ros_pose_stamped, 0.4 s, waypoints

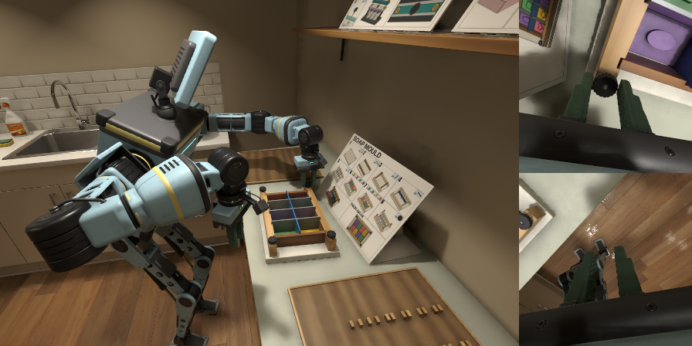R 420 -360 200, 0 0 -100, -24 -97 0, 22. L 608 97 90, 0 0 -100, -94 -34 0, 30. Base. Camera 575 -847 674, -15 86 -49, 99 15 -4
right_pose: {position: {x: 0.4201, y: -0.3598, z: 0.2005}, orientation: {x: -0.993, y: 0.122, z: 0.002, w: 0.001}}
right_gripper: {position: 0.0218}
left_pose: {position: {x: 0.6080, y: 0.0975, z: 0.0904}, orientation: {x: 0.819, y: -0.574, z: 0.001, w: 0.002}}
left_gripper: {position: 0.0296}
base: {forward: 0.0000, left: 0.0000, turn_left: 0.000}

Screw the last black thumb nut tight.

right_pose: {position: {x: 0.4201, y: -0.3598, z: 0.2004}, orientation: {x: -0.993, y: 0.122, z: 0.002, w: 0.001}}
left_pose: {position: {x: 0.6081, y: 0.0975, z: 0.0904}, orientation: {x: 0.818, y: -0.575, z: 0.001, w: 0.002}}
left_gripper: {position: 0.0412}
base: {forward: 0.0009, left: -0.0009, turn_left: 0.000}
